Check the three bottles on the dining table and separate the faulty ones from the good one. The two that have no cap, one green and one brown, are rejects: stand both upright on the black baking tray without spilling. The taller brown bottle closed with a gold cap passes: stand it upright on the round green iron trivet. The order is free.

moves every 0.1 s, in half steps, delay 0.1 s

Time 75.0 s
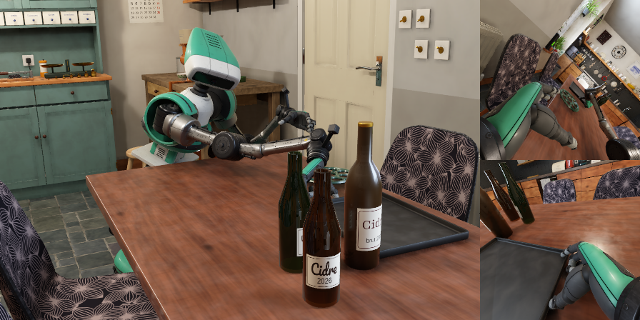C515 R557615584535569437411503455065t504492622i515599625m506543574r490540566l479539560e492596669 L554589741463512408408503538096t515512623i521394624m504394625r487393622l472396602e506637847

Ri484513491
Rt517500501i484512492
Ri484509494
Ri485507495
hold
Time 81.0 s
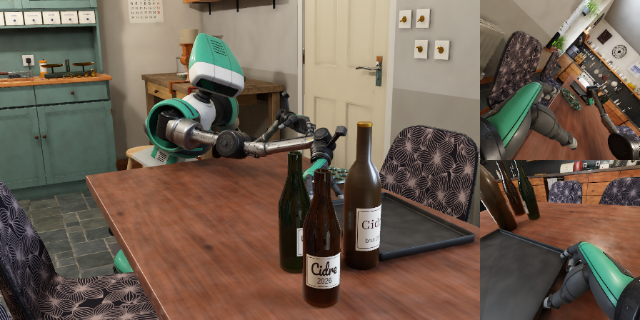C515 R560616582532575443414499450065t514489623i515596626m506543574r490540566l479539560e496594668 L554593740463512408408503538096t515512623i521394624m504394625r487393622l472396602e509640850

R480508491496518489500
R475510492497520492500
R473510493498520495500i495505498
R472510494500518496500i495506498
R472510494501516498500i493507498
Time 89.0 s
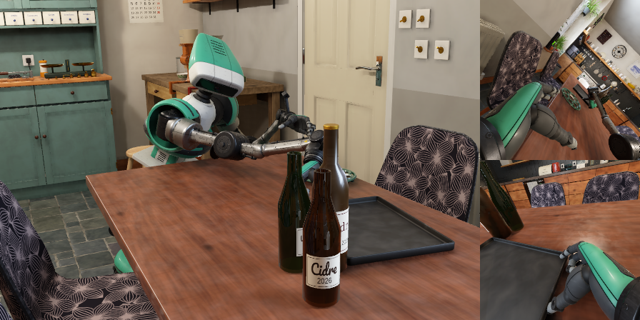C515 R549615578524572434406502467068t506485621i516593626m506543574r490540566l479539560e494594666 L554593741463512408408503538096t515512623i521394624m504394625r487393622l472396602e509640850

Rt520506502
Rt519505502
Rt518505502
R483514499t517505502
Rt516505502
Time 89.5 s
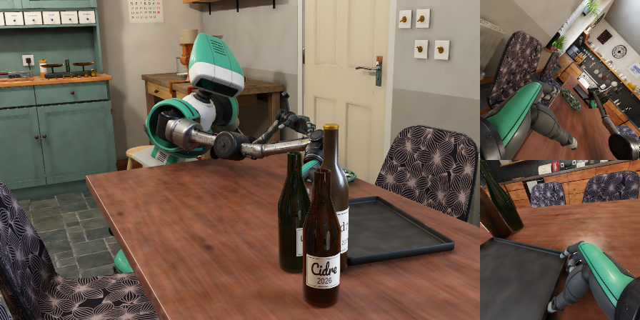C515 R550615578525572435406502467068t505486621i516595626m506543574r490540566l479539560e494595666 L554593741463512408408503538096t515512623i521394624m504394625r487393622l472396602e508640850

Rt515505502
Rt514505502
Rt514505502
hold
hold
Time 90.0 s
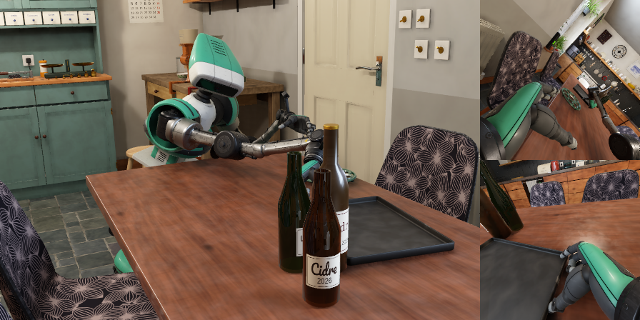C515 R550615578525571434405503468067t504487621i516595626m506543574r490540566l479539560e494594666 L554594741463512408408503538096t515512623i521394624m504394625r487393622l472396602e509640850

Rt512506502
Rt513505502i488507496
hold
Rt514504502
Rt515504502
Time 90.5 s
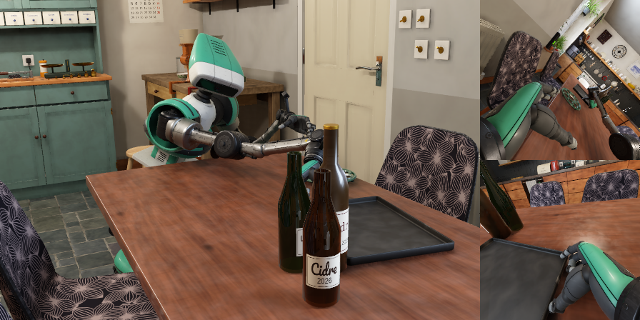C515 R550615578525571434405503468067t503487620i515595626m506543574r490540566l479539560e494594666 L554594741463512408408503538096t515512623i521394624m504394625r487393622l472396602e509640850

hold
Rt516505503i489508496
hold
Rt517505503
R483516499
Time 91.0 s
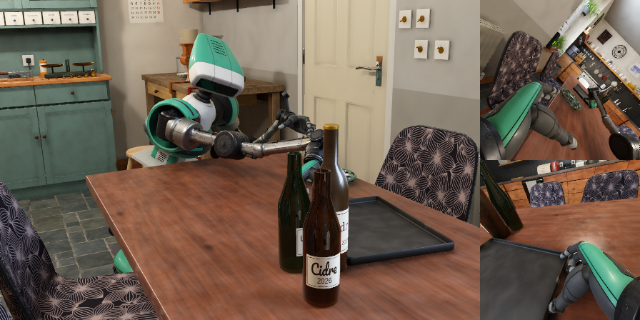C515 R550615578524571434405503468067t503487621i515595626m506543574r490540566l479539560e494594666 L554593741463512408408503538096t515512623i521394624m504394625r487393622l472396602e509640850

Rt517504502
Rt518504502
hold
Rt516505502
Rt517504502
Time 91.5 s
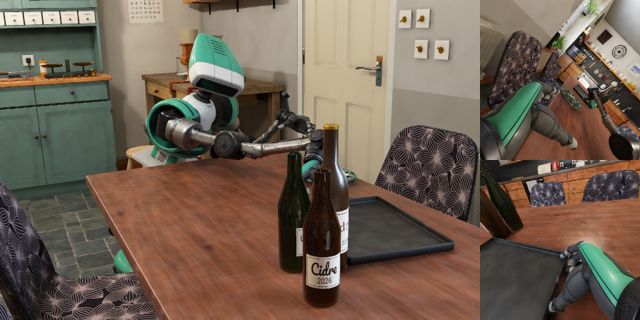C515 R550615578525571435406503467067t504487621i515595626m506543574r490540566l479539560e494594666 L554593741463512408408503538096t515512623i521394624m504394625r487393622l472396602e509640850

hold
Ri490507496
hold
Rt518504502
hold
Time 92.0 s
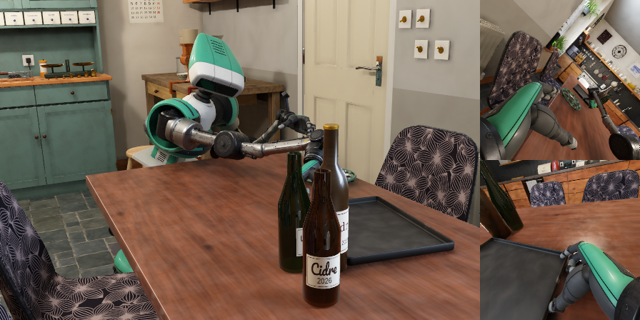C515 R550615578525571435405503467067t504487621i515595626m506543574r490540566l479539560e494594666 L554593741463512408408503538096t515512623i521394624m504394625r487393622l472396602e509640850

Ri490507497
hold
Ri490506497
Rt519504503
hold
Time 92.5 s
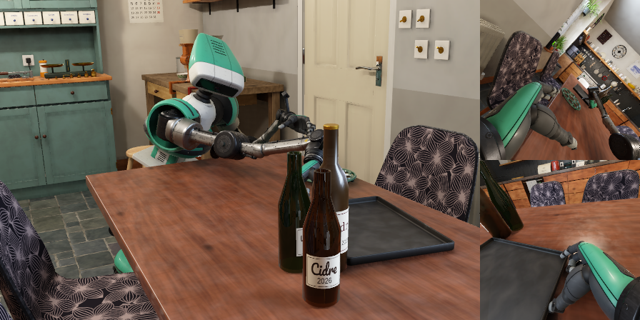C515 R550615578525571435405503467067t504487620i515595626m506543574r490540566l479539560e494594666 L554593741463512408408503538096t515512623i521394624m504394625r487393622l472396602e509640850

hold
Rt520505503
Rt521505502
Rt521504502
hold
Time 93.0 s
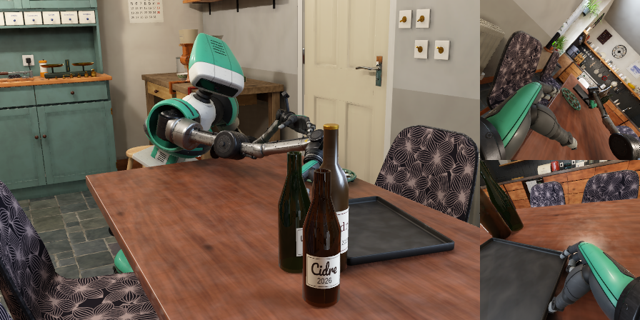C515 R550615578524572435405503467067t504487621i515594626m506543574r490540566l479539560e494594666 L554593741463512408408503538096t515512623i521394624m504394625r487393622l472396602e509640850

Rt519504502
hold
hold
hold
hold
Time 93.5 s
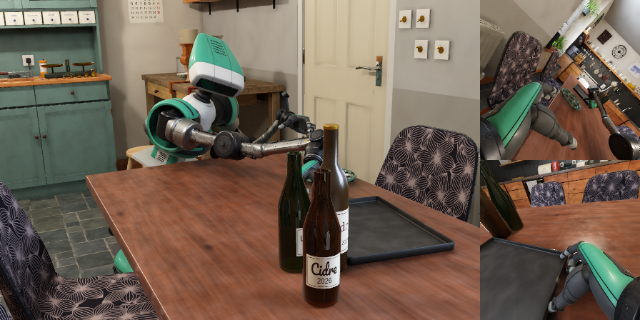C515 R550615578525572435406503467067t504487621i515594626m506543574r490540566l479539560e494594666 L554593741463512408408503538096t515512623i521394624m504394625r487393622l472396602e509640850

hold
hold
hold
hold
hold
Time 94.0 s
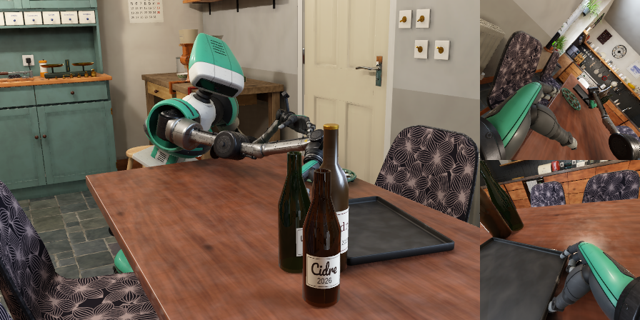C515 R550615578525572435406503467067t504487621i515594626m506543574r490540566l479539560e494594666 L554593741463512408408503538096t515512623i521394624m504394625r487393622l472396602e509640850

Ri491506497
hold
hold
hold
hold
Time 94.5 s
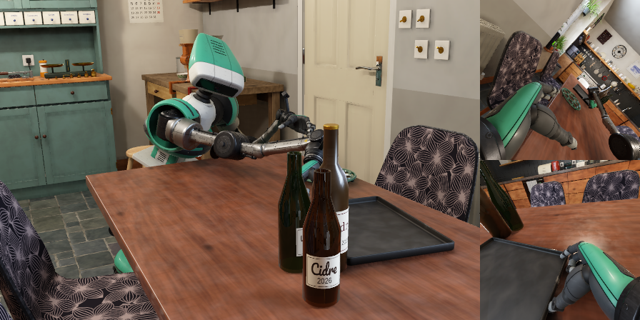C515 R550615578525572435406503467067t504487621i516594626m506543574r490540566l479539560e494594666 L554593741463512408408503538096t515512623i521394624m504394625r487393622l472396602e509640850

hold
hold
hold
Ri491505497
hold
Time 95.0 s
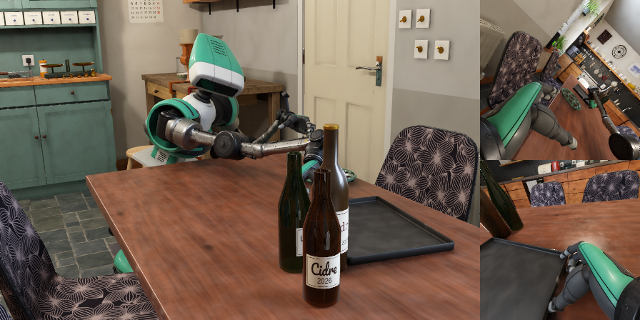C515 R550615578525572435406503467067t504487621i516594626m506543574r490540566l479539560e494594666 L554593741463512408408503538096t515512623i521394624m504394625r487393622l472396602e509640850

Ri491505498
R483514499i491505498
hold
hold
hold
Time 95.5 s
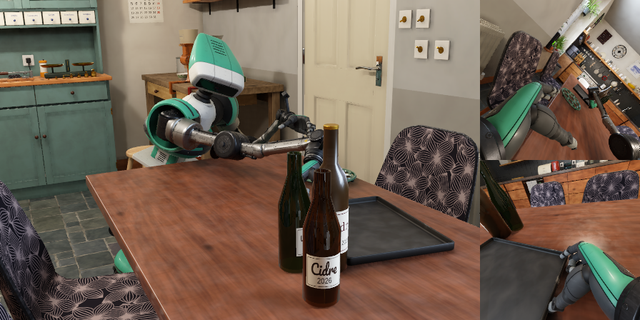C515 R550615578524572435405502467067t504487621i516594626m506543574r490540566l479539560e494594666 L554593741463512408408503538096t515512623i521394624m504394625r487393622l472396602e509640850

Ri491505497
hold
Ri491506497
hold
hold
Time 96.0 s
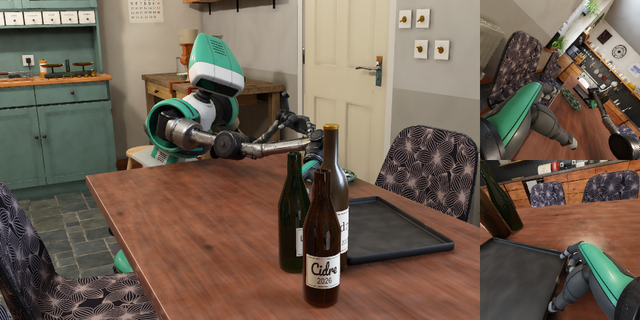C515 R550615578525572435406503467067t504487621i516594626m506543574r490540566l479539560e494594666 L554593741463512408408503538096t515512623i521394624m504394625r487393622l472396602e509640850

hold
hold
hold
hold
hold
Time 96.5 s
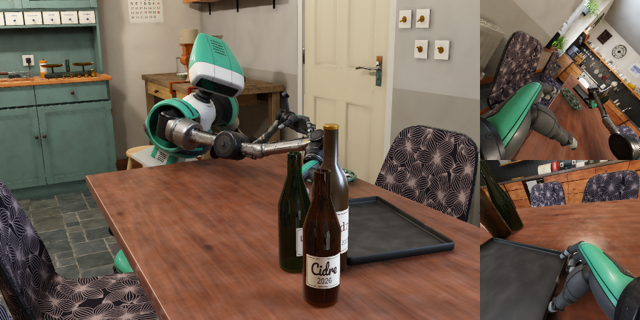C515 R550615578525572435406503467067t504487621i516594626m506543574r490540566l479539560e494594666 L554593741463512408408503538096t515512623i521394624m504394625r487393622l472396602e509640850

hold
hold
hold
hold
hold
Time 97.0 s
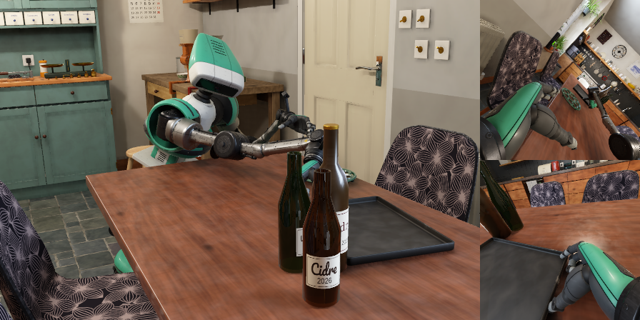C515 R550615578525572435406503467067t504487621i516594626m506543574r490540566l479539560e494594666 L554593741463512408408503538096t515512623i521394624m504394625r487393622l472396602e509640850

hold
hold
hold
hold
hold
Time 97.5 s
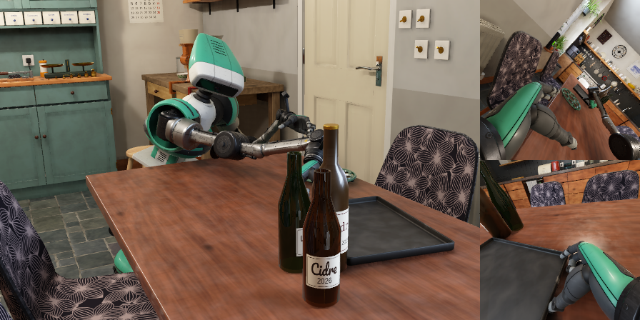C515 R550615578525572435406503467067t504487621i516594626m506543574r490540566l479539560e494594666 L554593741463512408408503538096t515512623i521394624m504394625r487393622l472396602e509640850

hold
hold
hold
hold
hold
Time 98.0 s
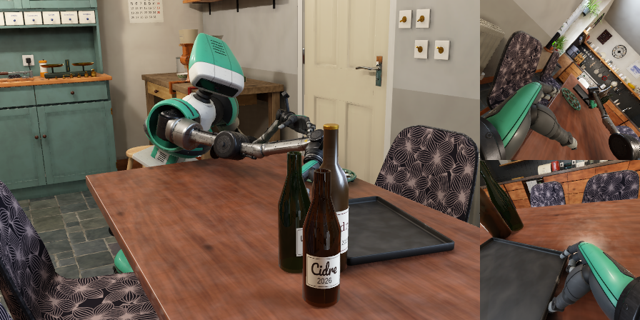C515 R550615578525572435406503467067t504487621i516594626m506543574r490540566l479539560e494594666 L554593741463512408408503538096t515512623i521394624m504394625r487393622l472396602e509640850

hold
Ri491505497
hold
Ri491505498
hold
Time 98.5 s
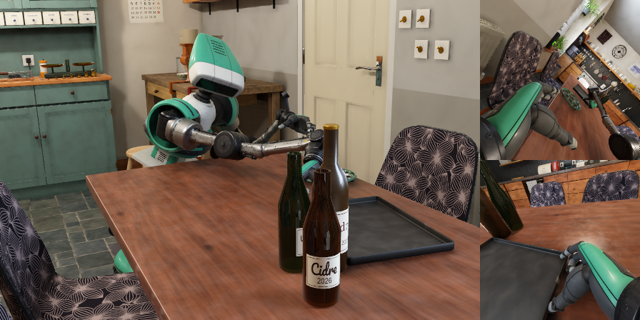C515 R550615578525572435406503467067t504487621i516593626m506543574r490540566l479539560e494594666 L554593741463512408408503538096t515512623i521394624m504394625r487393622l472396602e509640850

hold
hold
Ri491505497
Rt518504502i491506497
hold
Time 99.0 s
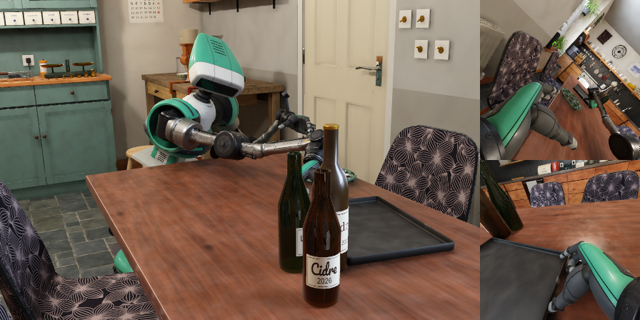C515 R550615578524572435405502468067t504487621i516594626m506543574r490540566l479539560e494594666 L554593741463512408408503538096t515512623i521394624m504394625r487393622l472396602e509640850

Ri491507496
hold
Rt521504502i491508496
Ri491508497
Ri491507497
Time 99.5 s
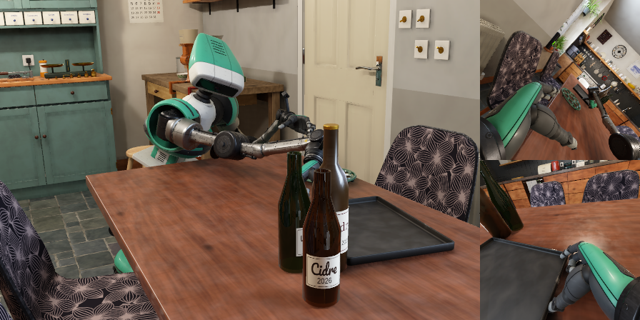C515 R550615578525572435406503467067t504487621i516594626m506543574r490540566l479539560e494594666 L554593741463512408408503538096t515512623i521394624m504394625r487393622l472396602e509640850

Rt518504502i491507497
hold
hold
Rt521504502
Rt520504502i491506497
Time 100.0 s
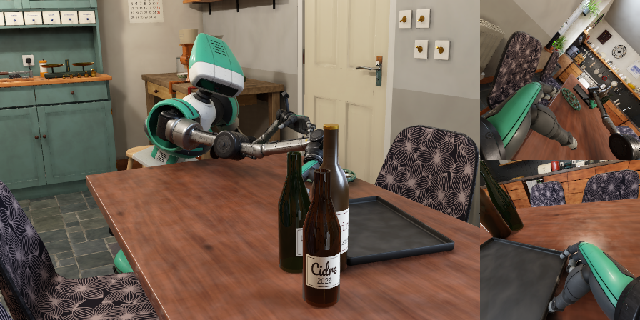C515 R550615578525572435406503467067t504487621i516594626m506543574r490540566l479539560e494594666 L554593741463512408408503538096t515512623i521394624m504394625r487393622l472396602e509640850

hold
Rt518507503i491503498
R481514498502510496500
R480514500503506499500t518512505i491498500
R482512501508504501500t519512505i491499500
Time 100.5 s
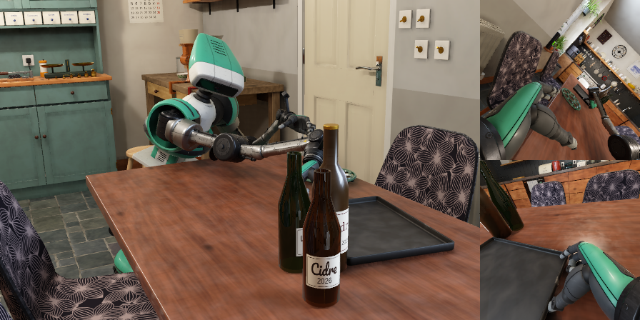C515 R549615578525571435406502466066t506487621i516593626m506543574r490540566l479539560e493596666 L554594741463512408408503538096t515512623i521394624m504394625r487393622l472396602e509640850

R488510502513500506500t511513504i497499499
R492510503516494509500t507511503i499503498
R494508504515490511500t505515502i500499498 L501500498
R493506501515490511500t503514501i499496499
R490502498515490511500t502512500i498492499
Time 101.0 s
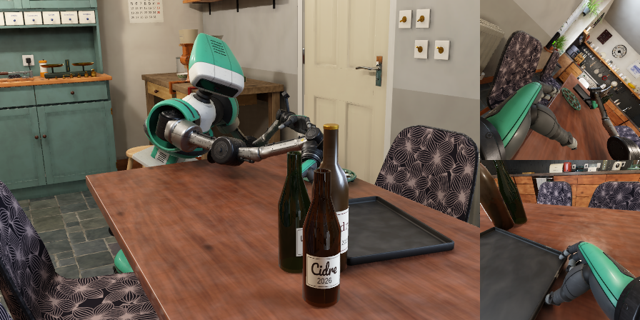C515 R548616578524579443409498458057t513495624i517590626m506543574r490540566l479539560e492598664 L554594740463512408408503538096t515512623i521394624m504394625r487393622l472396602e509640850

R486502496514492508500t500513500i498491499
R485502495513490510500t500513500i499490499
R483502495515488511500t500513500i499495500
R483502495511492509500t499512500i499493500
R482502497507498505500t499511500i499490500
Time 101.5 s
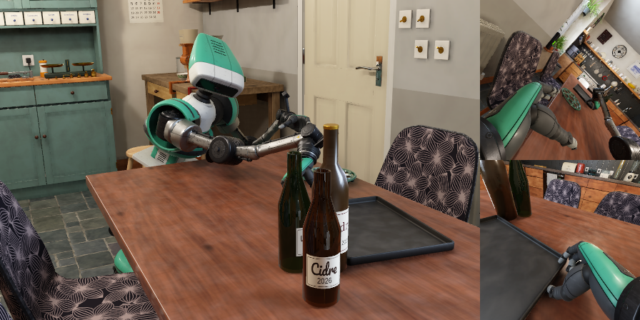C515 R545616578522588457416494446033t516512624i516576625m506543574r490540566l479539560e490597662 L554593740463512408408503538096t515512623i521394624m504394625r487393622l472396602e509640850

R486504498500508500500t499510500i499496500
R491506500494518493500t500510500i499496500
R495508502491520490500t501505499i500495499
R499508502490518489500t503520496i501480495m500500498r500500498l500500498
R506510502489516491500t506534490i503467487m500500497r500500497
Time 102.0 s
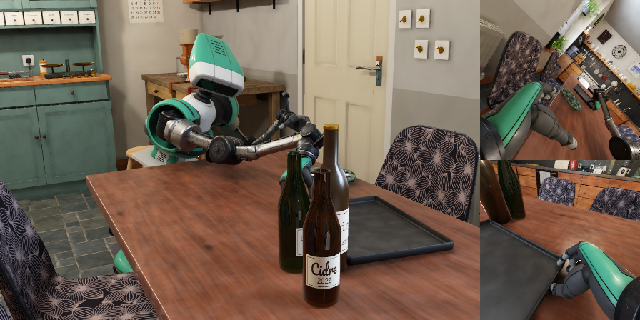C515 R544615577522586453412497453026t511517625i517571626m506543574r490540566l479539560e490597662 L554593740463512408408503538096t515512623i521394624m504394625r487393622l472396602e509640850

R511510505488512493500t509539488i504464485m500500497l501500497 L500500500
R513510501490510493500m500500497r500500497
R513508499491506496500t512519494i500485493m500500497r500500497l501500498
R515508500491502496500t513509500i500494498m500500497l500500498
R518508499491500496500t514502503i499501501m500500497r500500497l500500498
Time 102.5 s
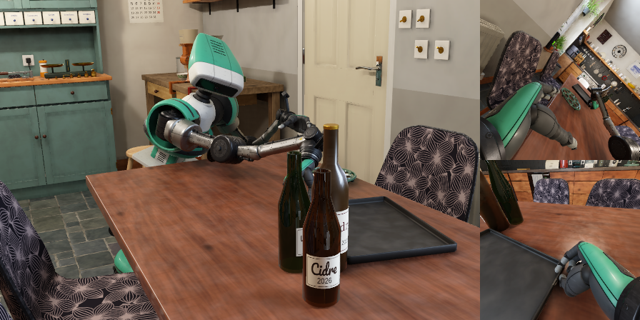C515 R547616578524579444408500461000t502540618i519551621m506544569r491540561l479540556e491597664 L554593740463512408408504538096t515512623i521394624m504394625r487393622l472396602e509640850

R519508497491500496500t513497504i498504502m500500497l500500498
R519510497493500497500t513494504i498506502m500500497r499500497l500500498
R517512496493498495500t513491504i498507501m500500497r499501498l500501498
R515512496493498495500t513490504i498507501m500501499
R511512496495500496500t512491504i498505501m500501501r500502501l500501500
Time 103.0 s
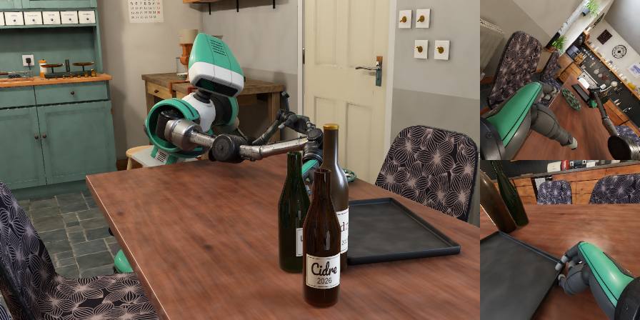C515 R551615578529574439409501459000t503538620i518559623m506544564r490540558l479540553e493597665 L554593741463512408408503538096t515512623i521394624m504394625r487393622l472396602e509640850

R511512496496500498500t512492504i498505502m500500503r500501502l500500502
R509512495496500498500t511494503m500499504r500500503l500499503
Rt510495503i498503501m500499504r500500503
Rt510495502m500500503r500500503l501499502
Ri498502500m500500503r500500503l501500502
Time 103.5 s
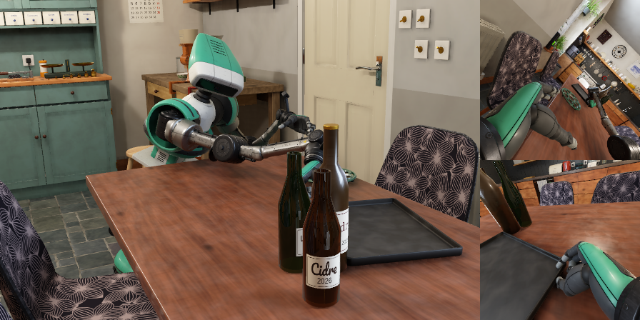C515 R553615577530572437409501458006t505533622i517564625m506543569r490541561l478540555e493597666 L554593741463512408408503538096t515512623i521394624m504394625r487393622l472396602e509640850

hold
R499512497503500499500m500500502l500500502
R500512496506494502500r500499501
R500510496511490505500i498503500m500500501
R498508495514486508500t509496502m500500501
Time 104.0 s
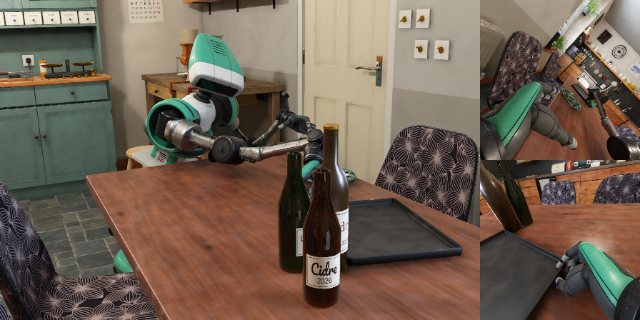C515 R553615577531574440411500455008t506531622i517564625m506543572r490540564l479539558e493598665 L554593740463512408408503538096t515512623i521394624m504394625r487393622l472396602e509640850

R499506493517482512500r500500501
R497504492517478512500
R499504493516476513500
R498504495513474514500t504499501m500500501l500500501
R498502495513474514500t503498501i499503501r500500501
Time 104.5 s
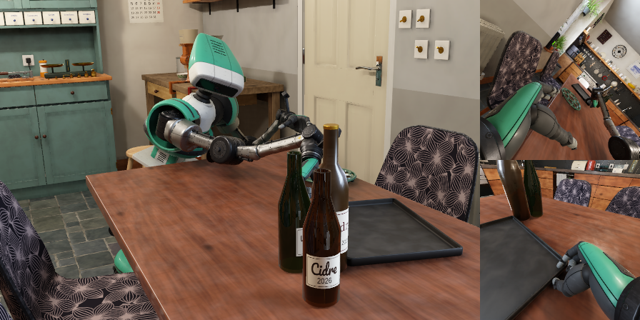C515 R553615577531584456421497438012t512528624i515565624m506543573r490540565l479539558e491598663 L554593740463512408408503538096t515512623i521394624m504394625r487393622l472396602e509640850

R498502495513474514500m500500502
R498502495511474516500i499504501
R497502497509472515500t501499500i500505501
R498502495510472513500i500506501
R496502494510470513500t500499500
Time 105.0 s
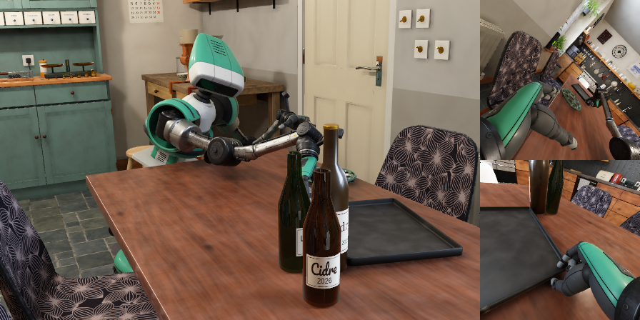C515 R552615577528592471439494421015t515526625i515567625m506543575r490540566l478539559e489598661 L554593740463512408408503538096t515512623i521394624m504394625r487393622l472396602e509640850

R497502492510470513500t500497500i499507501
R497500492509470510500
R498500490508470508500t500496500i499508500
R498502490508468508500t500497500i499507500
R498502490506468507500t500497500i499506500
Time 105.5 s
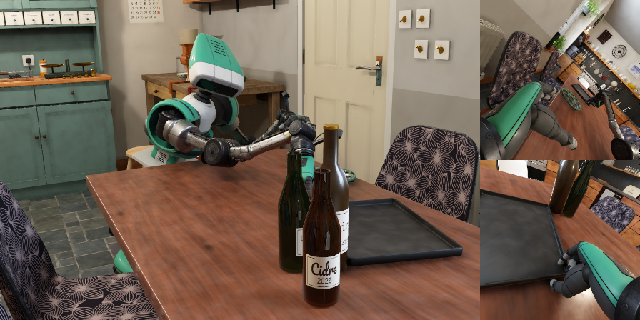C515 R552615575524596485464494407022t515522625i515574626m506543575r490540566l478539559e486598658 L554594740463512408408503538096t515512623i521394624m504394625r487393622l472396602e509640850

R497502488505468504500t500495500i500508500
R496502485503468503500t500495500
R496502485503468503500t500493500i500510499
R493502486502468501500i500506499
R493500486503468499500t500492500i500510499
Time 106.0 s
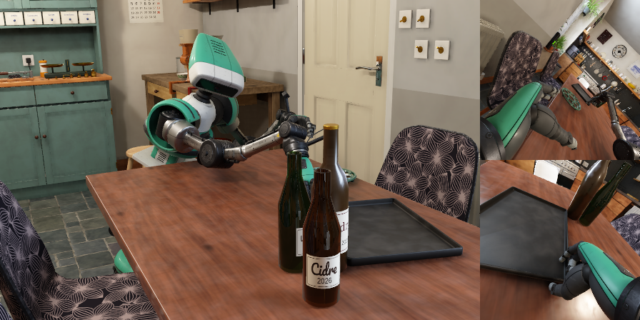C515 R551615572523597495493496400034t515515625i515584625m506543575r490540566l478539559e483598655 L554594740463512408408503538096t515512623i521394624m504394625r487393622l472396602e509640850

R491500485502468496500t500495500i500505500
R490500483503470493500t501491500i501510500
R489502484504470491500t500495500i500500501
R487502486504472486500t500491500i500504501
R487502486503474482500t500495500
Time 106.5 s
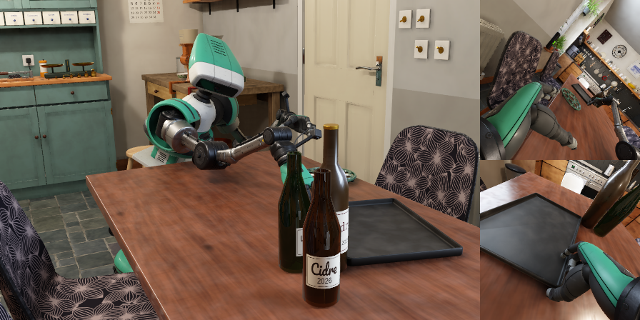C515 R549615569528596504522498402049t515505625i515594625m506543575r490540566l478539559e478598652 L554593740463512408408503538096t515512623i521394624m504394625r487393622l472396602e509640850

R487504486507478479500t500491500i500508500
R488504488508482475500
R487504490509486474500t500493499i500507498
R490502489510488472500t500497500
R491504490511492470500
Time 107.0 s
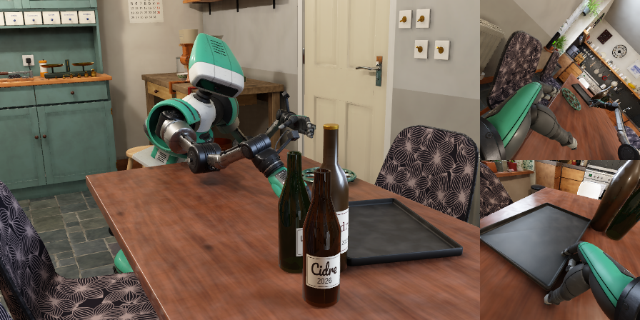C515 R547615566544588516537498407063t515494625i515601625m506543575r490540566l478539559e473600649 L554594740463512408408503538096t515512623i521394624m504394625r487393622l472396602e509640850

R494504489511496470500t500501500i500500501
R494504484512498472500i500497501
R497504481509502480500i500495502
R499504482505514489500
R501506483503522497500t500496499i499504499
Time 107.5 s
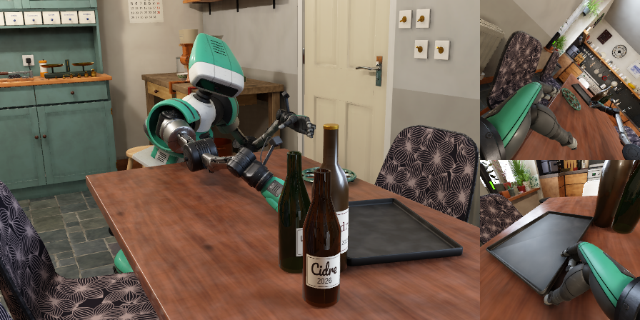C515 R546616563563573527541498409062t515494624i516599626m506543575r490540566l478539559e469596647 L554593740463512408408503538096t515512623i521394624m504394625r487393622l472396602e509640850

R501506483502522501500t501496499i498506498
R503506484503518503500t502497500i497508497
R504508486504516502500t504499500i496508497
R506508487504516502500i496508497
R504510491506514502500t507503502i495508497
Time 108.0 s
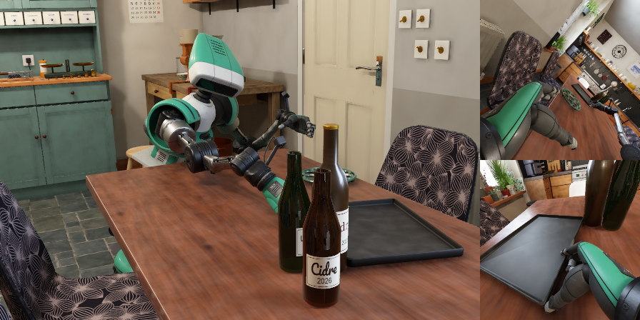C515 R547615559568571518526500403074t510484621i519602625m506543575r490540566l478539559e470598647 L554593740463512408408503538096t515512623i521394624m504394625r487393622l472396602e509640850

R503510493506512502500t509505503i495507497
R502510494504512502500t511506503i494507497
R502510494t513507503i493508496
Rt515507503i492507496
Rt516507503i491506496
